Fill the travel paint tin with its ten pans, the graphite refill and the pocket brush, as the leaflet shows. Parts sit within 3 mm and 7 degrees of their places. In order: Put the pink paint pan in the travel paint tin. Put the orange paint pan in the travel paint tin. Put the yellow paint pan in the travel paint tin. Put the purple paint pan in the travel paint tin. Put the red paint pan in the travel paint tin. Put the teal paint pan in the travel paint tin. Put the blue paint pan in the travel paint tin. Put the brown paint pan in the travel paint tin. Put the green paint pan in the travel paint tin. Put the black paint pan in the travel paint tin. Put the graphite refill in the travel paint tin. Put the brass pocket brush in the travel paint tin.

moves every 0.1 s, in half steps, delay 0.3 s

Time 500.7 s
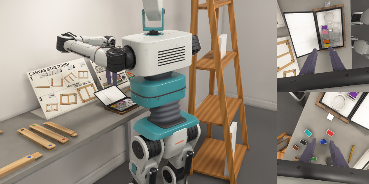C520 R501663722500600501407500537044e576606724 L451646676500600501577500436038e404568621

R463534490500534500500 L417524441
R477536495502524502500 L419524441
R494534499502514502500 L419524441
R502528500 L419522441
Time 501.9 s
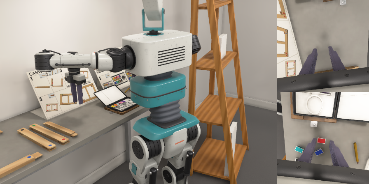C520 R492675720500600501427499568044e567612722 L406658643500600501577500436038e392578570

R506516499500502500500
R509524498
R505526497
R502522498
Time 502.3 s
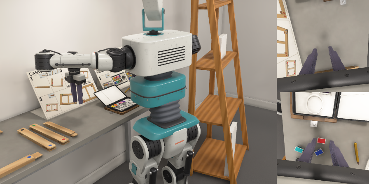C520 R492676720500600501427499568044e567613722 L406658643500600500577500436038e392578571

R500516500
R500508500
L500500498
hold
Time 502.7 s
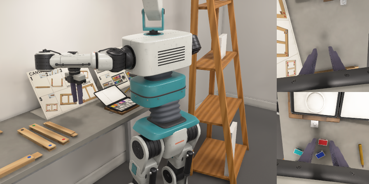C520 R493681719500600501427499569044e569614721 L406658643500600500577500436038e392578571

hold
R500500500500500500481
hold
hold
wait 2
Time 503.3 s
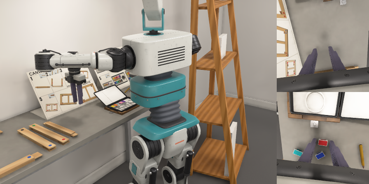C520 R493681719500600501427499569044e569615721 L406658643500600500577500436038e392578571

hold
R500496500
R500480500500500500495
R495462495
R475456472
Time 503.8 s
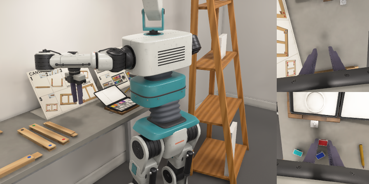C520 R493681719500600501427499569029e569615721 L406658643500600500577500436038e392578571

R457460445
R445474433500498498500
R442486430500496498500
R439490425
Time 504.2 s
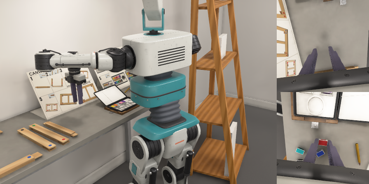C520 R491675717500600501427499569029e566613721 L406658643500600500577500436038e392578571

R436488420500498502500
R436488420500498502500e421494478
R437492425e421482478
R438498427498496502500
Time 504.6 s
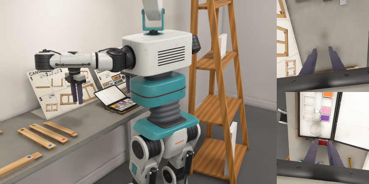C520 R479670701501600502426500567029e551614719 L406658643500600500577500436038e392578571

R443506432
R464526457500498502500
R487542485
R500538500
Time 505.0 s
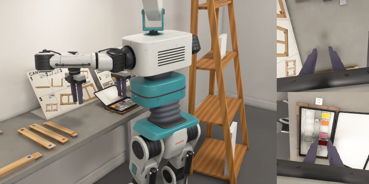C520 R465669684501600501425500566029e533612714 L406658643500600500577500436038e392578571

R502524502500500500500
R500512500
hold
hold
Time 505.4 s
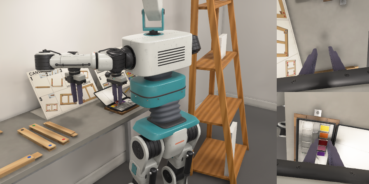C520 R460675679500600501424499565029e529614709 L406658643500600500577500436038e392578571

hold
R502500500
R503500503500498500500
R502506502
R500510500
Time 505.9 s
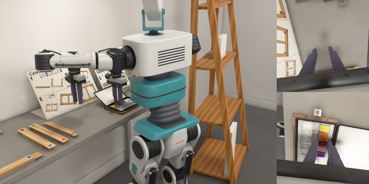C520 R460677679500600501424500565029e529615709 L406658643500600500577500436038e392578571

hold
hold
hold
R500500500500500500514
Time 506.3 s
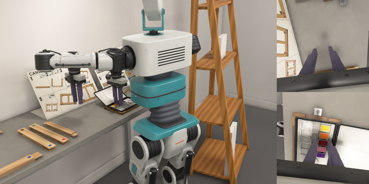C520 R461678679501600501424500565029e529615709 L406658643500600500577500436038e392578571

R500500500500500500509
hold
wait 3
R500486500
R500462500
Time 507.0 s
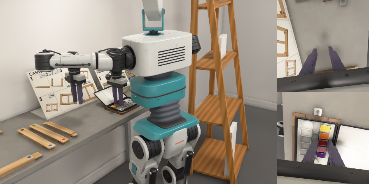C520 R461678679500600501424500565038e529615709 L406658643500600500577500436038e392578571

R502438502500490500500
R507420506500476500500
R521420515500466500500e510440531
R543434528500462498500e530440539
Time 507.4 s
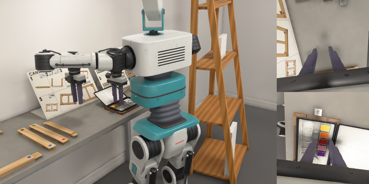C520 R460675679500600501424499565038e529614710 L406658643500600500577500436038e392578571

R559450538500462498500e555440547
R572462546498462500500e572452545 Le499492504
R579472552498462500500
R584478555498462498500
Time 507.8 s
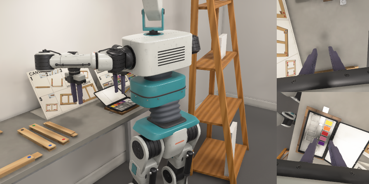C520 R465658682500600502411499545038e532603716 L406658643500600500577500436038e392578571

R588486556500462498500
R588494558500462498500
R588502556500464498500
R586510556500464498500
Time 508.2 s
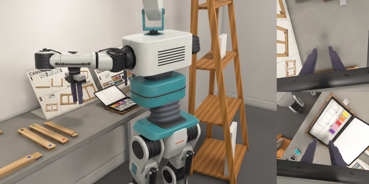C520 R482651693499600501402499518038e550595725 L406658643500600500577500436038e392577571

R579518552500462498500
R568524546500462498500
R553542536500462498500
R541570529500462498500
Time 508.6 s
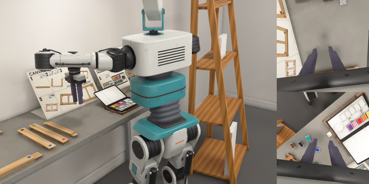C520 R501651706498600501401499490038e573594727 L406658643500600500577500436038e392577571

R526580520500468498500
R510572508500480500500
R502554500500488500500
R500534498
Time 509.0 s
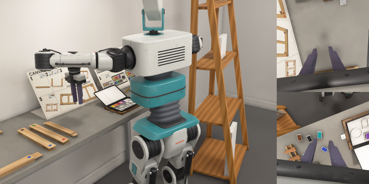C520 R514661714499600501408499462038e588595724 L406658643500600500577500436038e392577571

R498518500
hold
R500500500
hold
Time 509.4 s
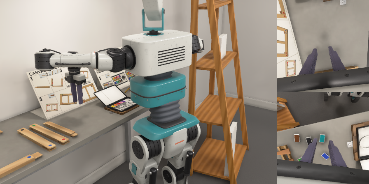C520 R515673715499600500412500452038e589600723 L406658643500600500577500436038e392577571

hold
R504508499500500500495
R507518497
R507526497
R505526497500500500505
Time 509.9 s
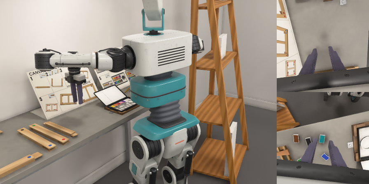C520 R515674715499600501412500452038e589600723 L406658643500600500577500436038e392577571

R504522499
R500516500
R500510500
hold
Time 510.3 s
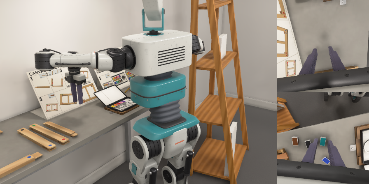C520 R516679715499600500412500452033e590602722 L406658643500600500577500436038e392577571

hold
hold
hold
hold
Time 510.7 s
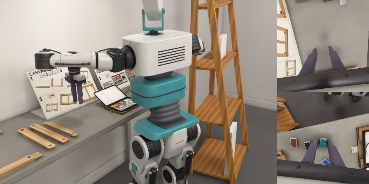C520 R517681715499600501412500452033e590603722 L406658643500600500577500436038e392577571

R500500500500500500481
hold
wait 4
R500488500
R500466500500500500495
